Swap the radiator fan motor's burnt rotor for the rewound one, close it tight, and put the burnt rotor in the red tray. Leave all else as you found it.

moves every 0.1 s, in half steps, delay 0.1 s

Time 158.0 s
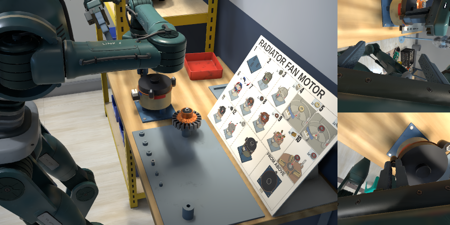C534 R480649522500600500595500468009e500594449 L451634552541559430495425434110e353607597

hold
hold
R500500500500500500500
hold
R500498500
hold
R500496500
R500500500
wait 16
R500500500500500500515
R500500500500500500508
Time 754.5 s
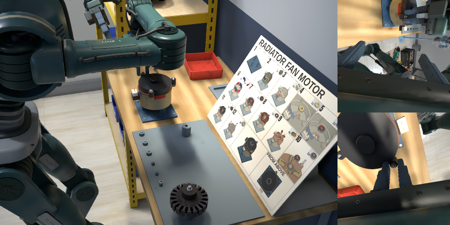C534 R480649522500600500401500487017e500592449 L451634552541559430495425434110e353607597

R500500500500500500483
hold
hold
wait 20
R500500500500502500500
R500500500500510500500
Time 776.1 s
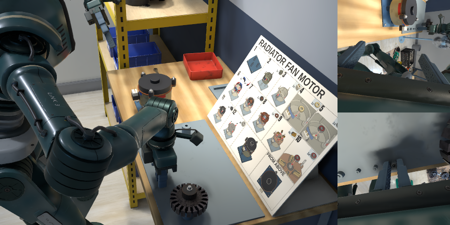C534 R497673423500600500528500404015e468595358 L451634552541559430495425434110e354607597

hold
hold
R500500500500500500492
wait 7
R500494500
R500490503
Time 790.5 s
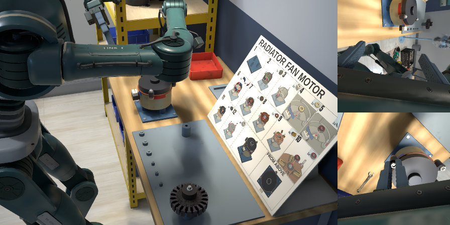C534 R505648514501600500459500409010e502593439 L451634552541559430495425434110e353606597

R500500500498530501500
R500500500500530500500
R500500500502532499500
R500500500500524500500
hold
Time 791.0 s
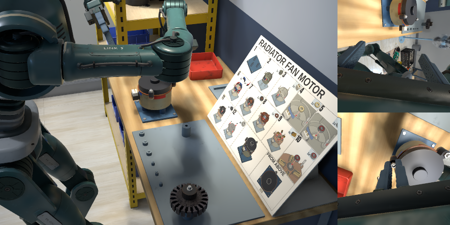C534 R505648514500600500434500425010e502594439 L451634552541559430495425434110e353606597

R500500500500502500500
hold
hold
R500500500500518500500
R500500500500548500500
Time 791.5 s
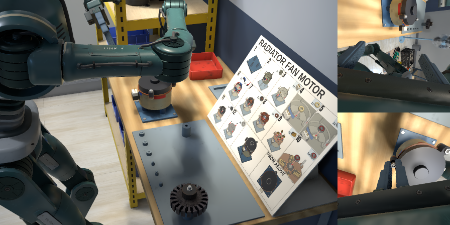C534 R505648514500600500431500428010e502594439 L451634552541559430495425434110e353606597

R500500500500570500500
R498500501500578500500
R498500501500578500500
R500500500500576500500
R500500500500578500500
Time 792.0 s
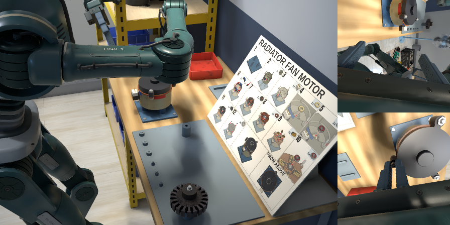C534 R505648515500600500402500479010e502595440 L451634552541559430495425434110e353606597

R498500501500578500500
R498500501500578500500
R498500501500578500500
R500500500500578500500
R500500500500578500500
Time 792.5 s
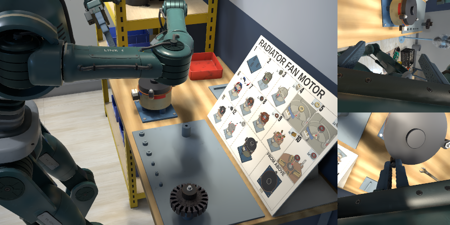C534 R505648515500600500413500549010e502596440 L451634552541559430495425434110e353606597

R500500500500578500500
R500500500500578500500
R500500500500578500500
R500502500500578500500
R500500500500578500500
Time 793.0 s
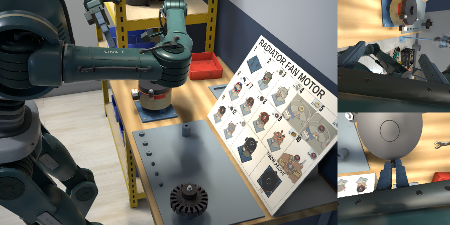C534 R505648515500600500468500595010e502597440 L451634552541559430495425434110e353606597

R500498500500578500500
R500498500500578500500
R500500500500576500500
R500500500500578500500
R500500500500580500500
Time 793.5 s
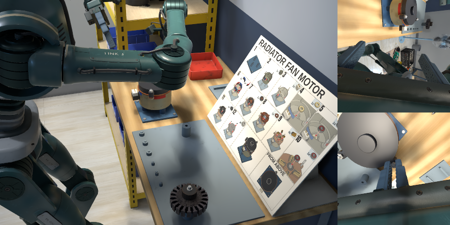C534 R505649515500600500539500592010e502599440 L451634552541559430495425434110e353606597

R500500500500578500500
R500500500500578500500
R500500500500560500500
R500500500500530500500
hold
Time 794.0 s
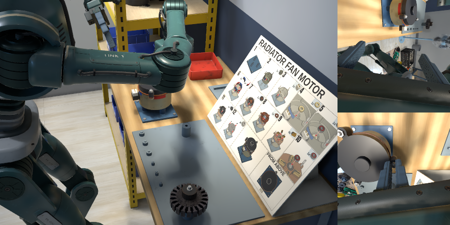C534 R505649515500600500588500547010e501600440 L451634552541559430495425434110e353606597

hold
R500500500500500500515
R500500500500500500508
hold
hold
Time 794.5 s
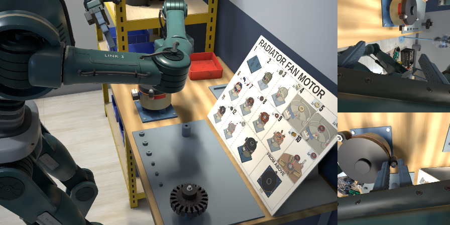C534 R505649515500600500590500544020e501600440 L451634552541559430495425434110e353606597

hold
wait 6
R500500500500486500500
R500500500500462500500
R500500500500444500500
R500500500500438500500
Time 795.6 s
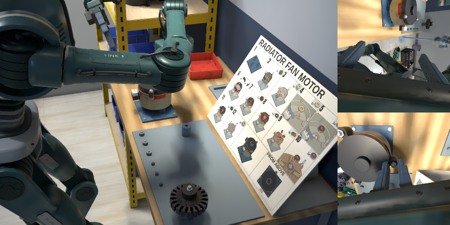C534 R505649515500600500583500555018e501600440 L451634552541559430495425434110e353606597

R500500500500438500500
R502500499500438500500
R502500499500438500500
R500500500500438500500
R498500501500438500500
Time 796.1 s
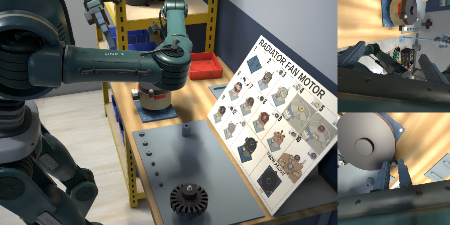C534 R505649515500600500539500592018e502599440 L451634552541559430495425434110e353606597

R498500501500438500500
R500500500500438500500
R500500500500438500500
R500498500500438500500
R500498500500438500500
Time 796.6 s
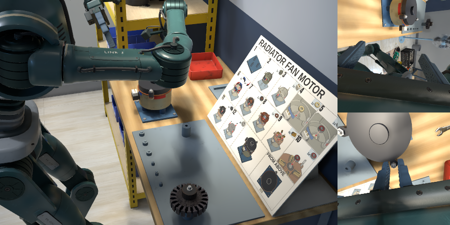C534 R505649515500600500482500598018e502597440 L451634552541559430495425434110e353606597

R500500500500438500500
R502502499500440500500
R502500499500438500500
R500500500501438502500
R498500501501438502500
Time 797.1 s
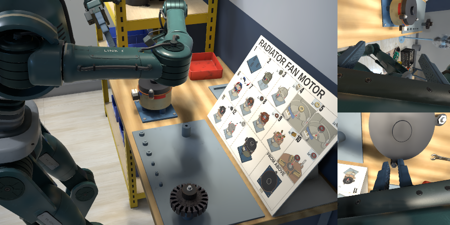C534 R505649515500600500431500573018e502596440 L451634552541559430495425434110e353606597

R500500500500438500500
R500500500502438499500
R500500500502436499500
R502500499500438500500
R500500500500438500500
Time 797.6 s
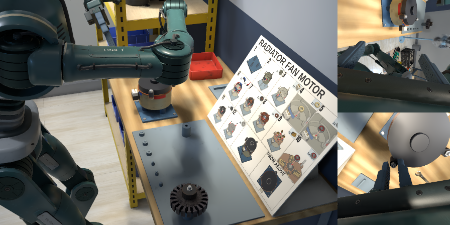C534 R505649515500600500403500523018e502595439 L451634552541559430495425434110e353606597

R498500501500438500500
R500500500500438500500
R500500500500438500500
R500500500500452500500
R500500500500476500500
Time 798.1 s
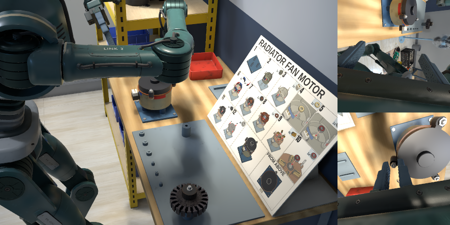C534 R505649515500600500406500466018e502594439 L451634552541559430495425434110e353606597

hold
hold
R498500501
hold
hold
hold
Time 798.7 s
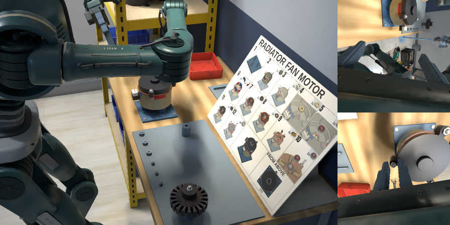C534 R505649515500600500410500456018e502594440 L451634552541559430495425434110e353606597

R500500500500500500495
hold
R500500500500500500496
hold
R500500500500500500497
hold
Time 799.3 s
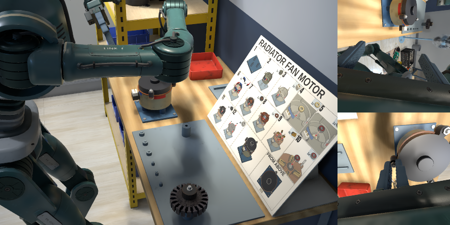C534 R505649515500600500410500456010e502594440 L451634552541559430495425434110e353606597

hold
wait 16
R500500500500518500500
R500500500500550500500
R500500500500572500500
R500500500500580500500
